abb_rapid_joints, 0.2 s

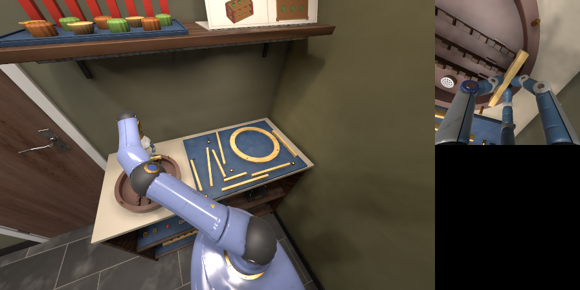R joints -53 71 -70 49 63 88 13, 599 313 916, 0 0 -100, 100 -9 0, 15, tips 0 -17 146, 13 8 146, -13 8 146. Torso joints 506. Base. Camera 15 125 1531, 65 -23 -73, -33 -94 0
MoveAbsJ [-52.6,71.4,-69.8,48.7,63.1,88.0,13.2], vmax, fine, tool0;
g_MoveTo 15.5;
Set_thumb [0.0,-17.0,146.3];
Set_index [12.7,7.5,146.2];
Set_middle [-13.3,7.9,145.7];
Set_torso [506.5];
Set_base [0.0,0.0,0.0];

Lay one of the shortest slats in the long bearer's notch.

MoveAbsJ [-53.2,72.1,-69.1,50.4,63.2,86.3,12.7], vmax, fine, tool0;
g_MoveTo 0.7;
Set_thumb [0.0,-13.0,144.6];
Set_index [12.5,4.9,145.7];
Set_middle [-12.5,5.3,144.9];
Set_base [-0.1,0.1,0.0];
